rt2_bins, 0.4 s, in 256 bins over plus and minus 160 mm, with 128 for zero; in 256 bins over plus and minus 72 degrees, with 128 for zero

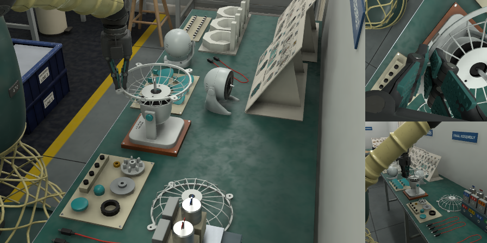R 509 46 201, 0 1 -100, 97 26 0, 6. Base. Camera 858 -1042 844, -13 81 -57, 99 15 -1

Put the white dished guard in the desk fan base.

0 127 128 128 128 128 128 255 128 128 128
